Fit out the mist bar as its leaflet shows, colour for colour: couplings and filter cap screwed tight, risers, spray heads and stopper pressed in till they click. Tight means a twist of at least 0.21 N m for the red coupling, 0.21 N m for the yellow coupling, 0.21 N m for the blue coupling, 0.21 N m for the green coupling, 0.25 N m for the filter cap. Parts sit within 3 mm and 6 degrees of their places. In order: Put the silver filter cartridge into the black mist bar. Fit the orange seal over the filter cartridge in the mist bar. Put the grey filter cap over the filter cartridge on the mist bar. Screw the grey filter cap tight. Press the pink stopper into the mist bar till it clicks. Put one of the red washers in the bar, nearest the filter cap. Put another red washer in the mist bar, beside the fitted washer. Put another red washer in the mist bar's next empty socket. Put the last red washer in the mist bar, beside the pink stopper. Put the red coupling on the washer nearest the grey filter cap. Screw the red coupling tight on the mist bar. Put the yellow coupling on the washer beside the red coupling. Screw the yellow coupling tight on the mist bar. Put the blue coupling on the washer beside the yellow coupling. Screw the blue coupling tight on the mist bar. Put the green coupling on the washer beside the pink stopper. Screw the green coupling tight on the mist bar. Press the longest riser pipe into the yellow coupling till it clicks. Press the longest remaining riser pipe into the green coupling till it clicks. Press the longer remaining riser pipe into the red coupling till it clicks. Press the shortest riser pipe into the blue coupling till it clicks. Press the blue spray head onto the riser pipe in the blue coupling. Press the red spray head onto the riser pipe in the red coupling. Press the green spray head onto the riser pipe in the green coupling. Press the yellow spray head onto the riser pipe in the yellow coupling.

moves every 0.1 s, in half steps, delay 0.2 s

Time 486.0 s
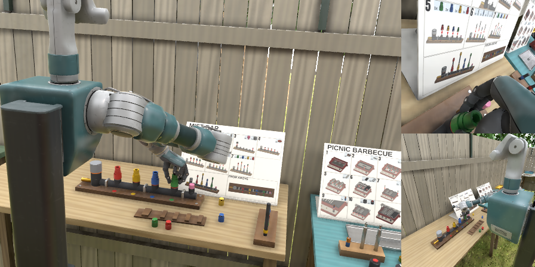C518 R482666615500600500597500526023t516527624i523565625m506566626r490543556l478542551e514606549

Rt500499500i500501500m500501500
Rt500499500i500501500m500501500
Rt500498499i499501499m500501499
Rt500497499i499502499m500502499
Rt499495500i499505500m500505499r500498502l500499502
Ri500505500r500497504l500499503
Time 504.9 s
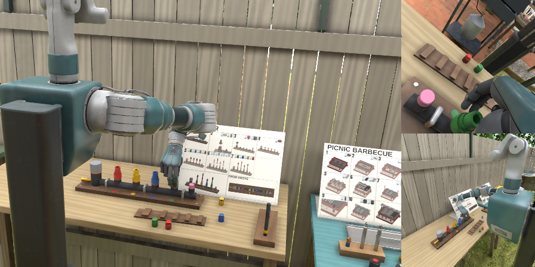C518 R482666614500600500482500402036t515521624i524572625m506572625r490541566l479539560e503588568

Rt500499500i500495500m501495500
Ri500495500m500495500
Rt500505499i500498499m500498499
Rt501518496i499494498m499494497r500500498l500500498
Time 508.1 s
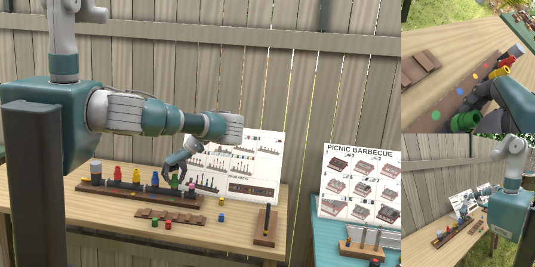C518 R482666615500600500400500496023t515527624i525564625m507565625r490543555l478542550e524590545

R496498496503540499500e518486473
R495498497501540498500
R496498498500542500500
R496498498500542500500
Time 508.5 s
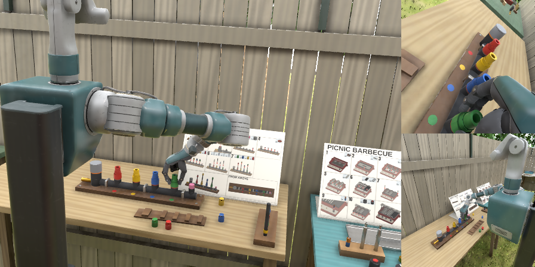C518 R482666615500600500403500525023t515527624i525564625m507565625r490543555l478542550e528588539

R496498498500540500500
R495498497500540500500
R495498497501540498500
R495498497501540498500e507478490
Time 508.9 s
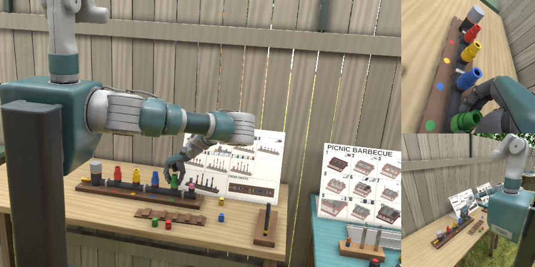C518 R482666615500600499415500552022t515527624i525564625m507565625r490543555l478542550e530586534

R495498497500540500500e505478494
R496498498500540500500e504482496
R496498498501540498500
R495498497501540498500
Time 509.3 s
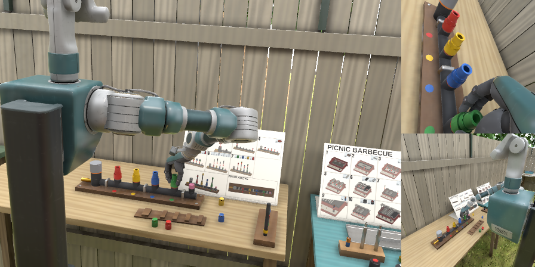C518 R482666615500600500433500574022t515527624i525564625m506565625r490543555l478542550e532582532

R495498497501540498500
R495498497500540500500
R495498497500542500500
R496498498501542498500
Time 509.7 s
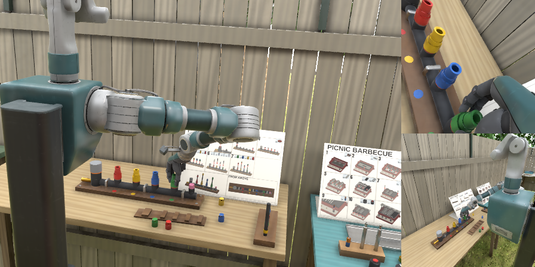C518 R482666615500600500457500590022t515527624i525564625m506565625r490543555l478542550e532581531

R496498500501540498500
R496498500501540498500
R496498500501542498500
R496498500501542498500e493514514
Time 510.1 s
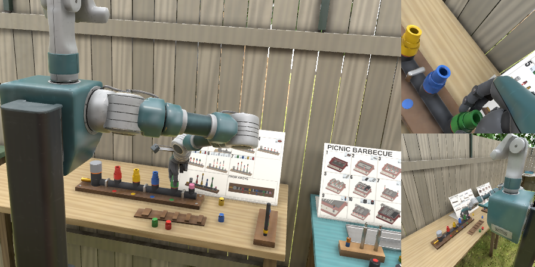C518 R482666615500600500485500599022t515527624i525564625m506565625r490543555l478542550e532586529

R496498500500540500500
R496496500498540499500
R497498501499542497500
R498498499501542498500t508530488m499484493
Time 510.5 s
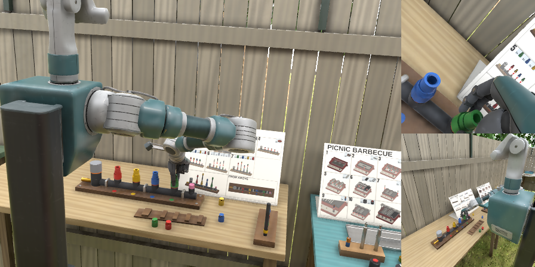C518 R482666615500600500514500599022t513527624i525564625m507566625r490543555l478542550e531590531

R498496499501542498500
R500498500500542500500t511530489
R500498500498542499500
R500498500498542499500t514530488i496486495e481510529
